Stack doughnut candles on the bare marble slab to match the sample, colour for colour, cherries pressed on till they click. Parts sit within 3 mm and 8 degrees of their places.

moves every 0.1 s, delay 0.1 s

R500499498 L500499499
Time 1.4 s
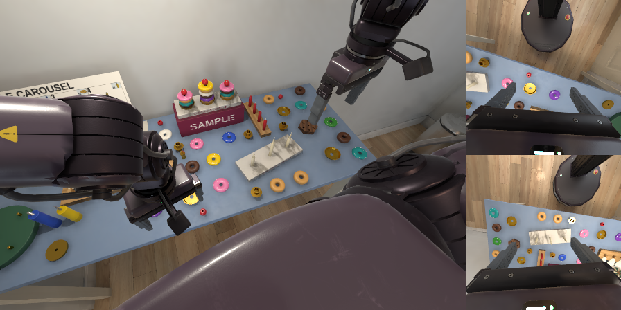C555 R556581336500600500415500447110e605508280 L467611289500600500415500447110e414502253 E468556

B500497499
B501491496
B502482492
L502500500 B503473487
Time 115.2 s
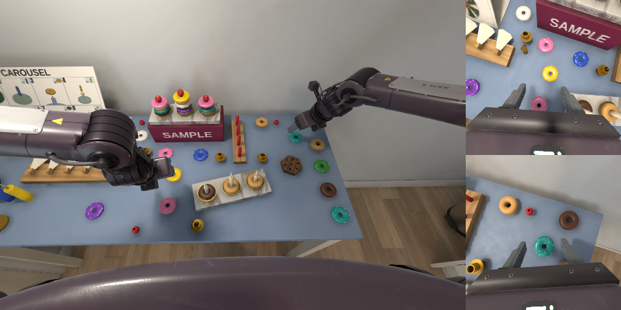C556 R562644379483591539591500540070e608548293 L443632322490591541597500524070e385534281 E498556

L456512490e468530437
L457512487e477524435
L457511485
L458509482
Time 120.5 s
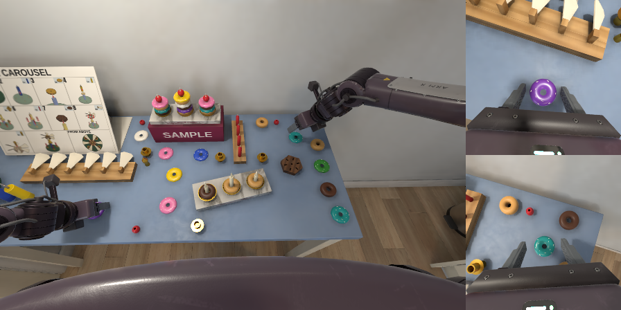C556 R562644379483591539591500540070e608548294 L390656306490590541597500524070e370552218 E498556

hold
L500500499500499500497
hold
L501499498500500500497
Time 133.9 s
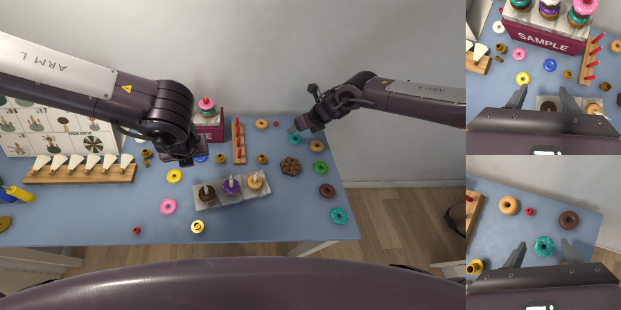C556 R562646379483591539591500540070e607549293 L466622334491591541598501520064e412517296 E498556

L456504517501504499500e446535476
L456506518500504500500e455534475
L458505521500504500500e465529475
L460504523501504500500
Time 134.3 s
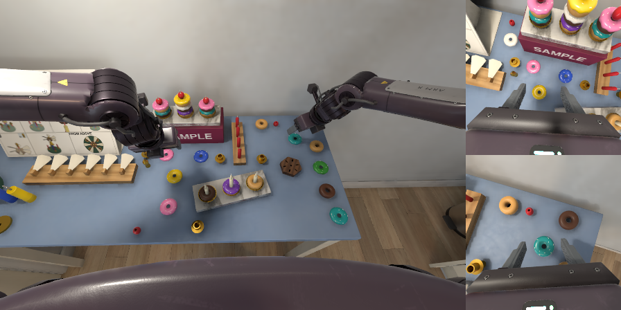C556 R562646379483591539591500541070e608549293 L447624342494591542599500514070e390528285 E498556

L462504524501504500500
L463506525500504500500e488515488
R500499499 L464507526500503500500e492516493
L465508526501502500500e496510497
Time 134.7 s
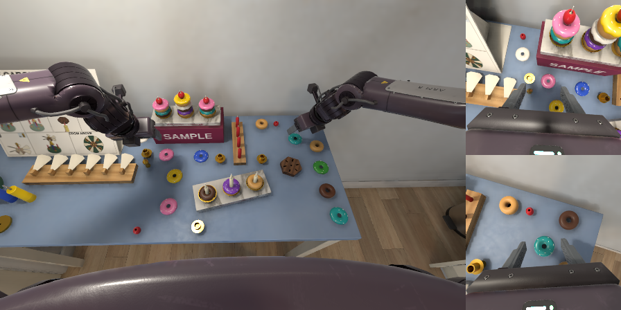C556 R562646379483591539591500540070e608549294 L430626353497591542600500508070e381536276 E498556

L468507524501502500500
L472507520
L477505516
L482503513
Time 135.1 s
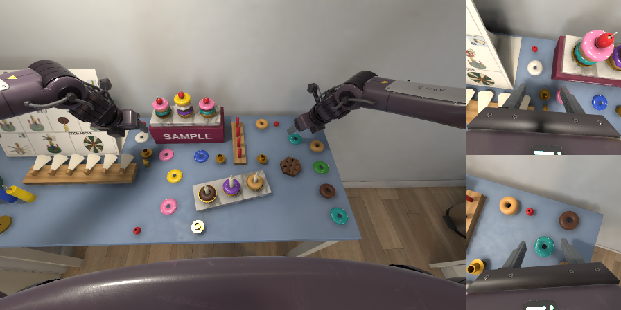C556 R562646379483591539591500540070e608549293 L415630364498591542600499505070e380539275 E498556

L486503509
L491502505e501507504
L495500502e500508502
hold
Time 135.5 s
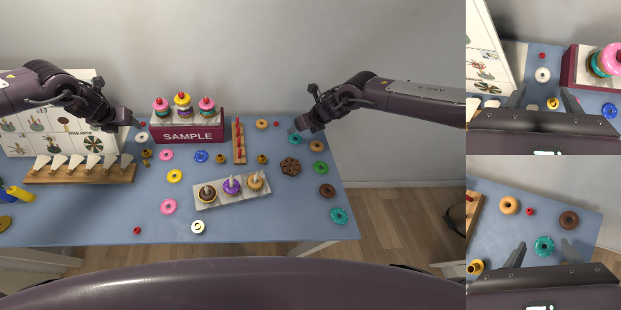C556 R562646379483591539591500540070e608549293 L409632369498591542600499505070e380542276 E498556

L500499499
hold
hold
hold
hold
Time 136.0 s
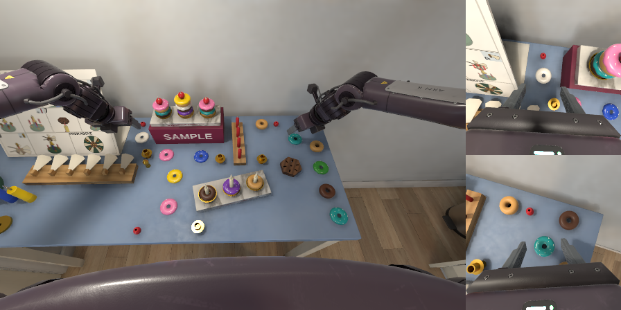C556 R562646379483591539591500540070e608549293 L408632369498590543600500505070e379543276 E498556

L501499499
L502499499
hold
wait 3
R500501499
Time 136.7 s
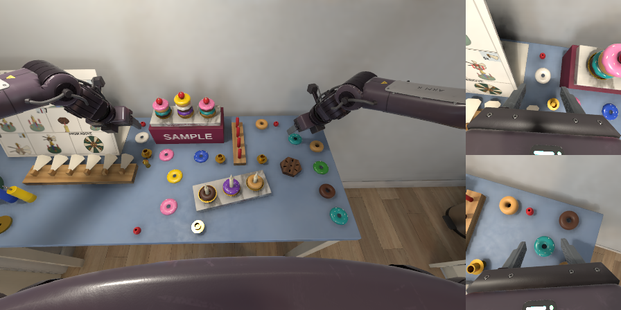C556 R562646379483591539591500540070e608549293 L409632369498590543600500505070e380543276 E498556

R501503499
R501505498
R501505498
R501505498
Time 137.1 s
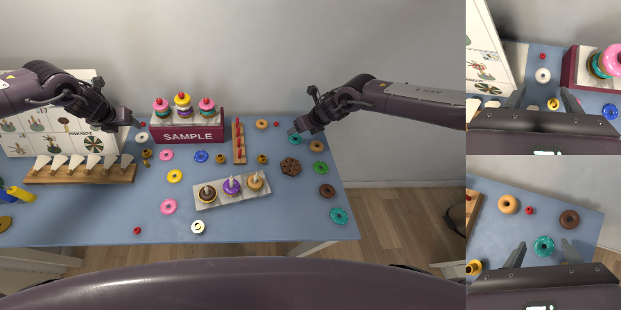C556 R562648379483591538591500541070e608549294 L409632369498590543600500505070e380543276 E498556

R501505498
R501505498
R500504498
R500504498 L500499499
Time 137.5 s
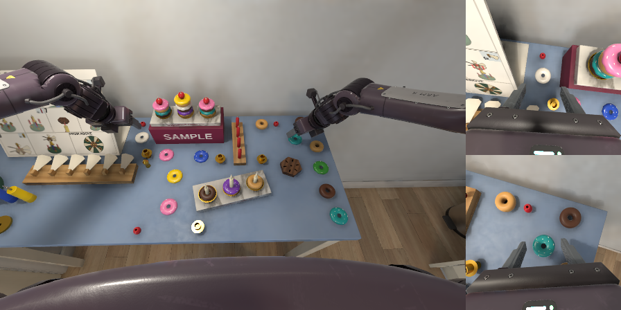C556 R562651378483591539591500540070e607551294 L409632369498590543600500505070e380543276 E498556

R500505499500499500500
R500504499
R500504499
R501504499
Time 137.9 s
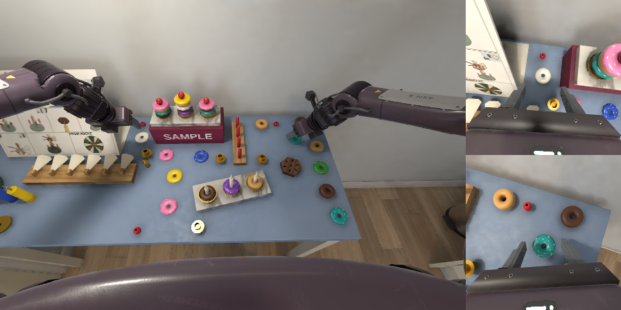C556 R562653378482591538591500541070e607552294 L409632369498590543600500505070e380543276 E498556

R501504498
R500504499
R499505499
R499504499
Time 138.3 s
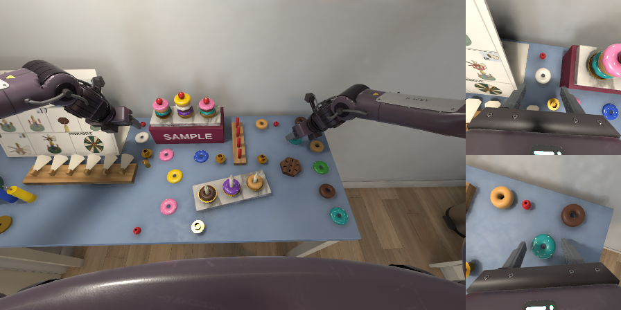C556 R562655378482591538591500541070e606553295 L409632369498590543600500505070e380543276 E498556

R500504499
R500504499
R500504499
R500503499
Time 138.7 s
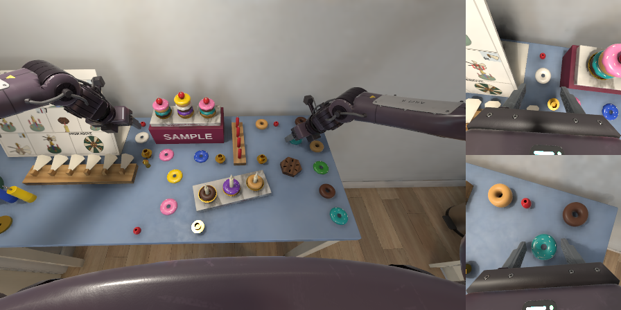C556 R562657378482591538591500541070e606554295 L409632369498590543600500505070e380543276 E498556

R500502498
R500502498
hold
R500501499
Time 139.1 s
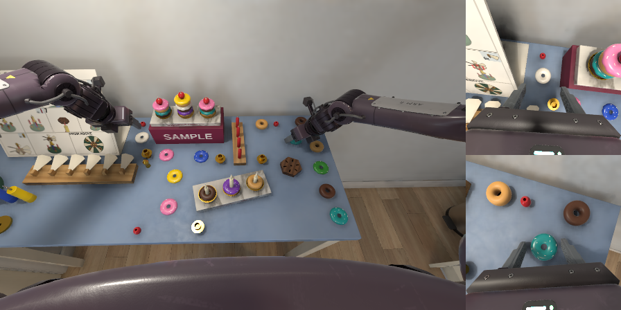C556 R562659378482591538591500541070e605555295 L409632369498590543600500505070e380543276 E498556

hold
R500499499
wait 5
R501499499500500500497
hold
hold
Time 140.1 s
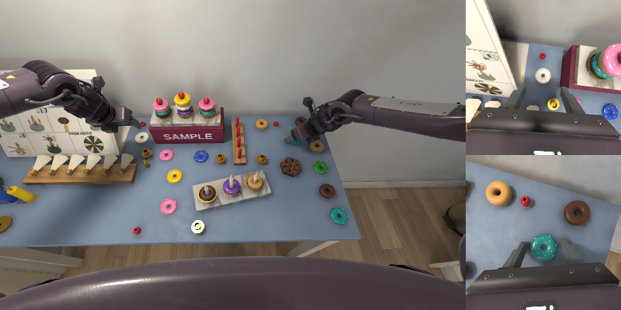C556 R562659378482591538591500541070e605555295 L409632369498590543600500505070e380543276 E498556

R500499499501500500497
hold
R500500499500500500497
hold
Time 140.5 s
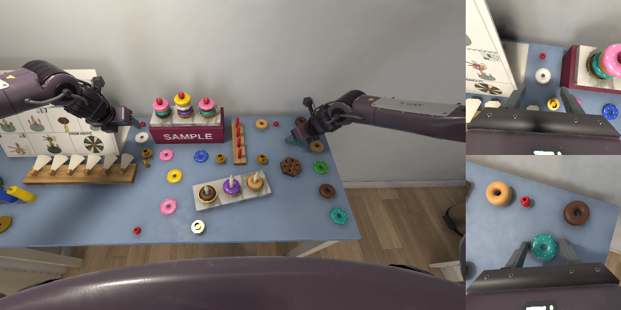C556 R562659378482590539591500541061e606555295 L409632369498590543600500505070e380543276 E498556

R500499499500500500497
hold
R500499499500500500497
hold
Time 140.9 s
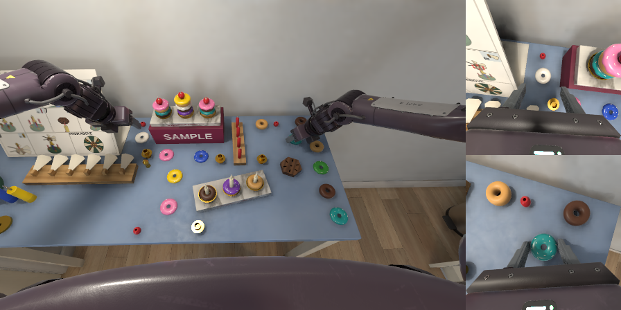C556 R562659378483591539591500541056e605555295 L409632369498590543600500505070e380543276 E498556

R500499499500500500497
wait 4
R501497499
R501494499
R500488498
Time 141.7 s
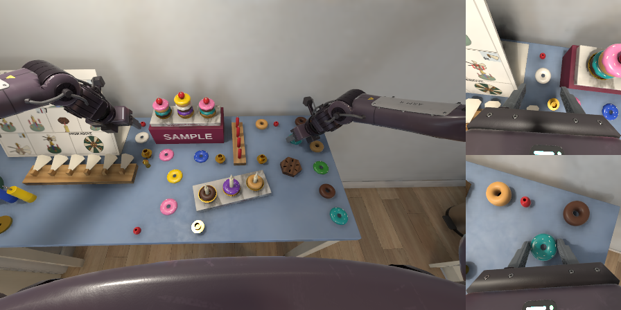C556 R562658378483591538591500541056e606555295 L409632369498590543600500505070e380543276 E498556

R499483497
R498477495
R496472492
R490469486500501500500
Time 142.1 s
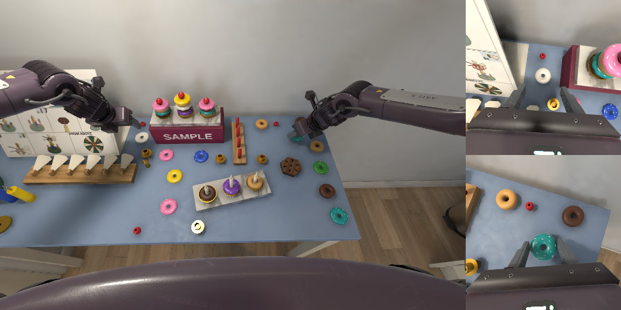C556 R561650377483591539591500541056e608551293 L409632369498590543600500505070e380543276 E498556

R484470481500503500500
R479475474500503500500
R475482468500504500500
R473485466500505500500
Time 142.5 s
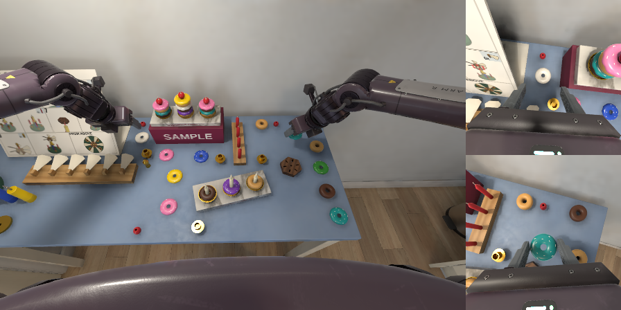C556 R553638368484590540593500538056e611547289 L409632369498590543600499505070e380543276 E498556

R471486466499505500500e495492505
R470487466499504500500
R470490466500504500500
R472492466500505500500
